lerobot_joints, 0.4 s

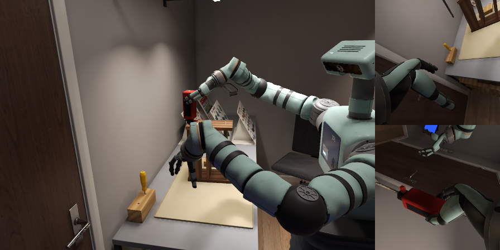R joints 95 52 -52 100 84 -77 0, 564 -70 598, 82 -22 -54, 26 97 0, 37, tips 13 14 104, 18 63 106, 4 64 105. L joints 71 65 -48 96 108 -77 29, 539 193 410, 4 -4 -100, -77 64 -5, 81, tips 12 11 103, 18 -87 105, 4 -90 106. Torso joints 369. Base. Camera 361 919 821, 21 -93 -31, -98 -20 -4
{"right_j1.pos": 95.4, "right_j2.pos": 52.5, "right_j3.pos": -52.4, "right_j4.pos": 99.6, "right_j5.pos": 83.8, "right_j6.pos": -77.0, "right_j7.pos": 0.1, "right_grip.pos": 46, "right_thumb_x.pos": 12.7, "right_thumb_y.pos": 14.0, "right_thumb_z.pos": 104.3, "right_index_x.pos": 17.9, "right_index_y.pos": 63.1, "right_index_z.pos": 105.6, "right_middle_x.pos": 3.7, "right_middle_y.pos": 64.2, "right_middle_z.pos": 105.0, "left_j1.pos": 71.0, "left_j2.pos": 64.6, "left_j3.pos": -48.1, "left_j4.pos": 96.5, "left_j5.pos": 108.4, "left_j6.pos": -77.3, "left_j7.pos": 28.8, "left_grip.pos": 100, "left_thumb_x.pos": 12.3, "left_thumb_y.pos": 10.6, "left_thumb_z.pos": 103.1, "left_index_x.pos": 18.0, "left_index_y.pos": -87.5, "left_index_z.pos": 104.8, "left_middle_x.pos": 3.9, "left_middle_y.pos": -89.7, "left_middle_z.pos": 105.6, "t1.pos": 368.6, "forward.pos": 0.0, "left.pos": 0.0, "turn_left.pos": 0.0}

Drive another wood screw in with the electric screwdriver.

{"right_j1.pos": 95.0, "right_j2.pos": 53.1, "right_j3.pos": -52.2, "right_j4.pos": 100.0, "right_j5.pos": 84.0, "right_j6.pos": -76.7, "right_j7.pos": -0.1, "right_grip.pos": 27, "right_thumb_x.pos": 13.7, "right_thumb_y.pos": 33.1, "right_thumb_z.pos": 100.3, "right_index_x.pos": 17.3, "right_index_y.pos": 50.1, "right_index_z.pos": 103.1, "right_middle_x.pos": 3.7, "right_middle_y.pos": 57.8, "right_middle_z.pos": 102.9, "left_j1.pos": 71.4, "left_j2.pos": 64.3, "left_j3.pos": -48.4, "left_j4.pos": 96.6, "left_j5.pos": 108.1, "left_j6.pos": -77.5, "left_j7.pos": 29.5, "left_grip.pos": 100, "left_thumb_x.pos": 12.4, "left_thumb_y.pos": 10.9, "left_thumb_z.pos": 103.5, "left_index_x.pos": 18.0, "left_index_y.pos": -89.4, "left_index_z.pos": 104.9, "left_middle_x.pos": 3.9, "left_middle_y.pos": -89.9, "left_middle_z.pos": 105.6, "t1.pos": 368.7, "forward.pos": 0.0, "left.pos": -9.0, "turn_left.pos": 0.0}
